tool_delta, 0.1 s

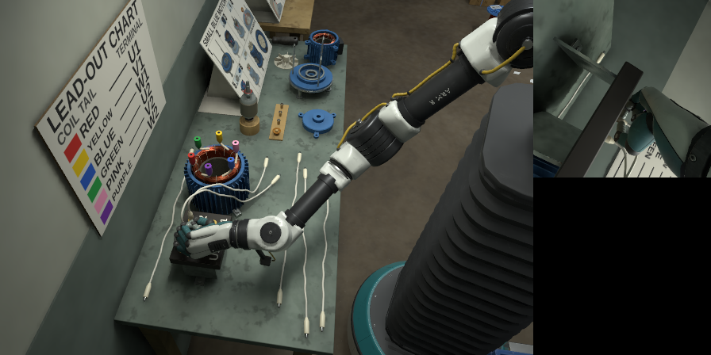R -196 781 508, -72 17 67, -68 3 -73, 1, tips 17 34 107, 19 53 109, 7 46 63, -10 43 56, -22 41 51. Base. Camera 911, 0 77 64, 100 0 0

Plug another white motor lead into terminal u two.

R508499501500500500499t505521486i505479484m500500500r500500500l501500501 B500500500
